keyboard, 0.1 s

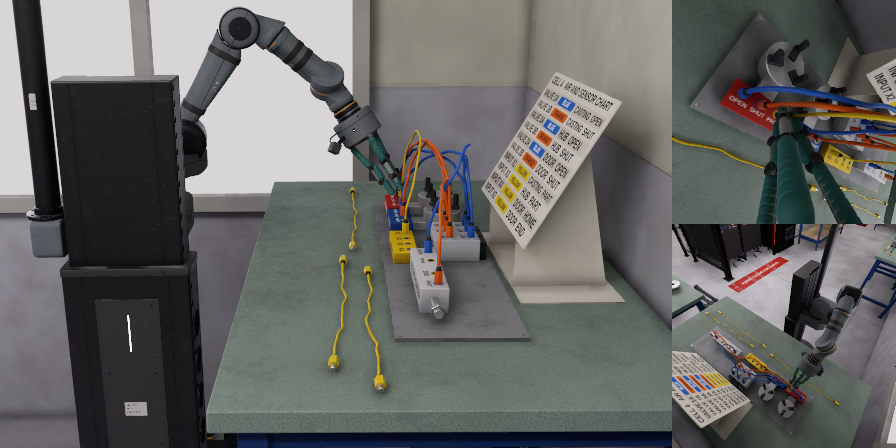R 140 500 1944, 55 83 -11, 82 -56 -12, 18. Base. Camera 1444, 0 29 96, 100 1 0

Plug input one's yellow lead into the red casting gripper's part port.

> f3 x18
